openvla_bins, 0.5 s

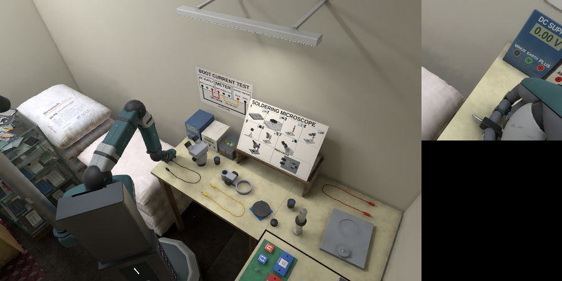R -259 128 1768, -7 59 80, 63 -60 50, 1, tips 18 34 106, 18 57 108, 7 44 65. Base. Camera 2156, -9 -69 -72

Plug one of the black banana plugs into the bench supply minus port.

127 117 117 128 128 128 1 128 128 129 128 129 128 128 128 129 128 128 128
